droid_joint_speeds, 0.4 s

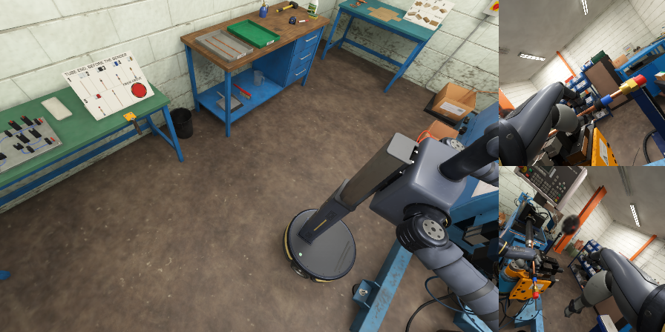R joints 91 25 -25 47 87 -79 -37, 710 -203 545, 33 47 -82, 47 67 58, 96, tips 15 -12 123, 21 106 124, 4 106 125, -13 107 122, -28 104 102. L joints 80 22 -78 87 4 -60 77, 745 29 342, 70 -7 -71, -71 5 -71, 4, tips 15 -37 124, 23 -56 125, 7 -56 125, -10 -40 59, -20 -38 54. Torso joints 718. Base. Camera -287 -751 1050, -29 48 -83, 78 62 8

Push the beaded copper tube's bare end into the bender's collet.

[0.00, 0.00, 0.00, 0.01, 0.00, 0.00, 0.00, 0.00, 0.000, 0.000, 0.000, 0.000, 0.000, 0.000, 0.000, 0.000, 0.000, 0.000, 0.000, 0.000, 0.000, 0.000, 0.000, -0.16, -0.17, -0.01, -0.35, -0.21, 0.26, 0.09, 1.00, 0.000, 0.000, 0.000, 0.000, 0.000, 0.000, 0.000, 0.000, 0.000, 0.000, 0.000, 0.000, 0.000, 0.000, 0.000, 0.001, 0.000, 0.000, 0.000]
